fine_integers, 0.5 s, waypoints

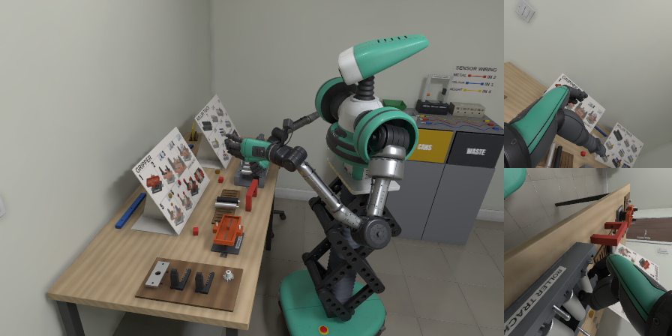R 367 -287 888, 59 -33 -74, 28 94 -20, 12, tips 15 28 124, 16 64 125, 7 45 63, -10 43 57, -22 42 52. L 460 78 1226, 9 -99 -10, -100 -9 -2, 96, tips 15 12 123, 21 -106 124, 4 -106 125, -13 -107 122, -28 -104 102. Base. Camera 629 1160 1686, -16 -87 -47, -99 16 3
36657,-28685,88756,2589,24223,-3763,1166,1545,2800,12425,1563,6415,12501,658,4516,6340,-974,4274,5678,-2163,4172,5150,46049,7773,122586,13436,-12582,12371,9600,1505,1196,12310,2111,-10563,12425,398,-10616,12531,-1256,-10692,12153,-2811,-10437,10222,0,0,0

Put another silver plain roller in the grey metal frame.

36650,-28670,88769,2580,24229,-3768,1665,1538,2501,12441,1549,6738,12536,657,4518,6401,-981,4278,5686,-2195,4166,5163,46046,7781,122585,13435,-12581,12371,9600,1502,1195,12310,2112,-10562,12425,398,-10616,12531,-1257,-10692,12154,-2813,-10436,10223,-3,2,0
